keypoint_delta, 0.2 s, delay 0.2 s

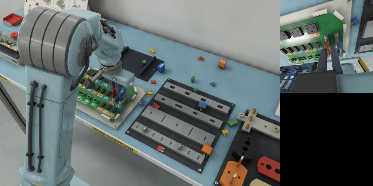R -118 632 602, -1 100 0, 84 1 -54, 11. Camera 703, -3 74 67, 100 5 0

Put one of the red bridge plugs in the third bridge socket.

R537458507468499496512499468
